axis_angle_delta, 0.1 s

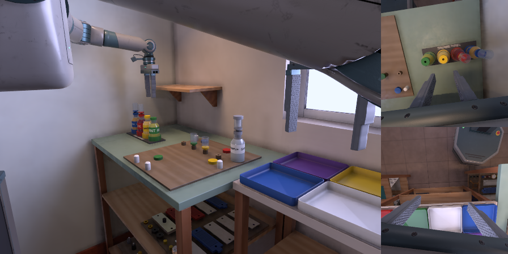R 542 -324 252, 0 0 -100, 0 100 0, 128. L 510 699 244, 0 1 -100, -21 98 1, 49. Base. Camera 133 -619 374, 41 88 -23, 90 -43 -3

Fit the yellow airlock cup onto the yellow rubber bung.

right position: 0.0 0.0 0.0; rotation: 0.52 -0.85 0.07 0.1
left position: 2.8 -6.7 -1.4; rotation: -0.89 -0.46 0.04 0.3
base: 0.0 0.0 0.0
